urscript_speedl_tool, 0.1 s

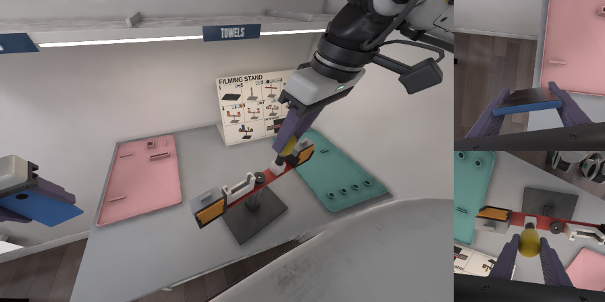R 137 235 262, -9 98 15, -84 0 -55, 37. L -426 351 160, -13 97 20, 84 0 54, 71. Base. Head -25 45. Camera 1362, 0 71 71, 100 0 0

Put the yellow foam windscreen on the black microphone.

speedl(in_tool([0.001, 0.001, 0.009, 0.00, 0.00, 0.00]), a=5) # right
rq_move(189) # right
speedl(in_tool([0.000, 0.000, 0.000, 0.00, 0.00, 0.00]), a=5) # left
rq_move(133) # left
set_base([0.000, 0.000, 0.00])
set_head([0.00, 0.00])
